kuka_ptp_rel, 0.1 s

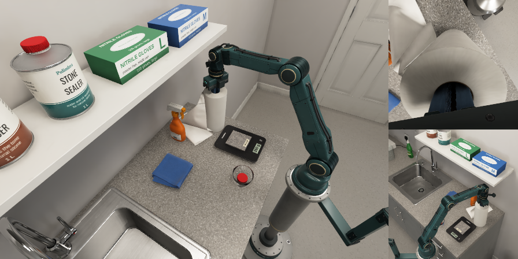R joints 56 30 73 0 78 -168, 288 -433 194, 0 0 -100, -93 -36 0, 9. Camera 546 331 819, -13 -67 -73, -97 23 -4

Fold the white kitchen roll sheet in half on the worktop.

GRIP(25.5)
